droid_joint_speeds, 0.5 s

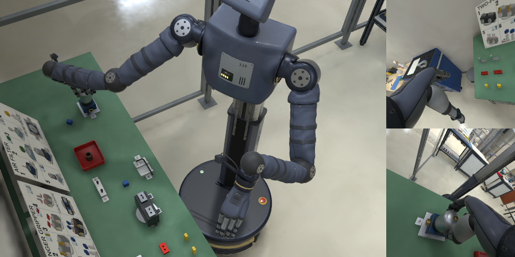R joints 51 32 97 49 -81 -107 135, 225 -659 107, 0 0 -100, -73 69 0, 43, tips 10 18 124, 26 74 125, 6 76 125, -10 43 56, -22 42 51. L joints 34 22 -19 114 20 -103 27, 554 198 305, 0 0 -100, -100 0 0, 96, tips 15 12 123, 21 -106 124, 4 -106 125, -13 -107 122, -28 -104 102. Torso joints 938. Base. Camera 1194 387 1658, -53 -27 -80, -48 88 2

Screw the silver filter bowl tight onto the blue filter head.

[0.08, -0.10, -0.03, 0.19, -0.16, 0.07, -0.30, 0.42, -0.021, -0.079, 0.018, 0.006, 0.048, 0.008, 0.001, 0.046, 0.010, 0.001, 0.000, 0.003, 0.000, 0.000, 0.000, 0.00, 0.00, 0.00, 0.00, 0.00, 0.00, 0.00, 0.00, 0.000, 0.000, 0.000, 0.000, 0.000, 0.000, 0.000, 0.000, 0.000, 0.000, 0.000, 0.000, 0.000, 0.000, 0.000, -0.001, 0.000, 0.000, 0.000]
